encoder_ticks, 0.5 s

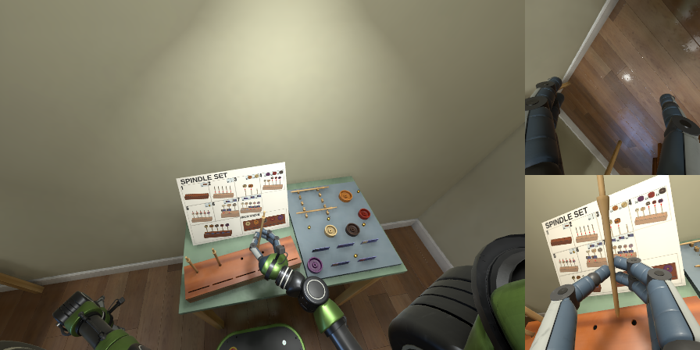R joints -21 -36 122 98 -30 8, 421 -54 986, 96 20 -18, 16 -96 -22, 3, tips 0 -10 145, 12 9 147, -12 10 146. L joints 54 3 75 -6 -92 -14, 322 558 681, 30 29 -91, -71 -57 -42, 126, tips 0 75 145, 12 -74 147, -12 -74 147. Torso joints 654. Base. Head -9 49. Camera 108 -11 1657, 65 -10 -75, -15 -99 0
1806,1634,3441,3159,1710,2140,3,0,-10,145,12,9,147,-12,10,146,2666,2084,2896,1984,1000,1892,126,0,75,145,12,-74,147,-12,-74,147,654,0,0,2048,1949,2602

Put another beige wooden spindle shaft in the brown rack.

1706,1667,3372,3200,1660,1916,0,0,-1,141,12,1,143,-12,2,142,2666,2084,2896,1984,1000,1892,126,0,75,145,12,-74,147,-12,-74,147,654,0,0,2048,1949,2602
